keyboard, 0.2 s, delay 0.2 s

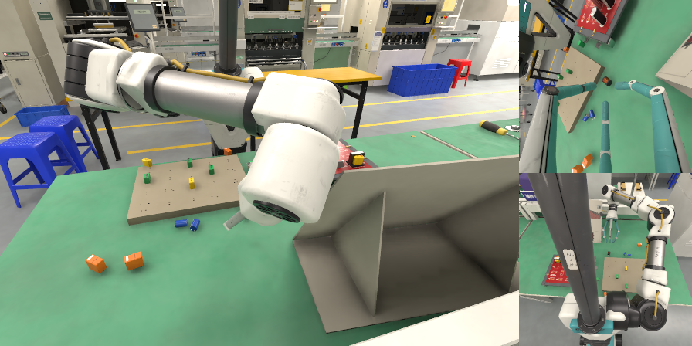R -14 338 418, -15 69 71, 14 72 -68, 41, tips 0 -27 199, 24 14 199, -23 13 199. Base. Camera 398, 0 53 85, 100 0 0

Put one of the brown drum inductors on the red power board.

> a5 f24 w26 x1
